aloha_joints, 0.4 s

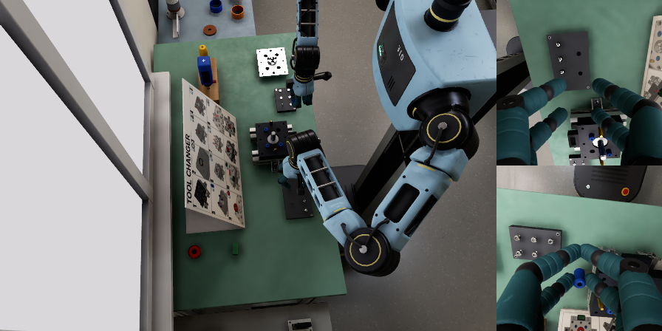R joints 57 54 -104 128 48 -73 -14, 275 -161 969, 0 0 -100, -12 99 0, 0, tips 19 -4 130, 19 7 130, -19 13 131, -19 -12 131. L joints 56 50 -88 124 -122 82 71, 333 144 1017, 0 0 -100, 100 -8 0, 26, tips 19 21 131, 19 -21 131, -19 -21 131, -19 21 131. Torso joints 918. Base. Camera 482 577 2106, -1 -41 -91, -100 8 -2
[0.969, 0.874, -1.542, 2.160, -2.137, 1.433, 1.241, 0.23, 0.019, 0.021, 0.131, 0.019, -0.021, 0.131, -0.019, -0.021, 0.131, -0.019, 0.021, 0.131, 0.988, 0.937, -1.813, 2.231, 0.829, -1.270, -0.239, 0.00, 0.019, -0.004, 0.130, 0.019, 0.007, 0.130, -0.019, 0.013, 0.131, -0.019, -0.012, 0.131, 0.918, 0.000, 0.000, 0.000]

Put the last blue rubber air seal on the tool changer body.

[0.971, 0.876, -1.540, 2.163, -2.135, 1.434, 1.242, 0.24, 0.019, 0.021, 0.131, 0.019, -0.021, 0.131, -0.019, -0.021, 0.131, -0.019, 0.021, 0.131, 1.040, 0.700, -1.761, 2.041, 0.940, -1.308, -0.207, 0.00, 0.019, 0.004, 0.126, 0.019, -0.006, 0.124, -0.019, -0.002, 0.124, -0.019, 0.004, 0.124, 0.917, 0.000, 0.000, 0.000]
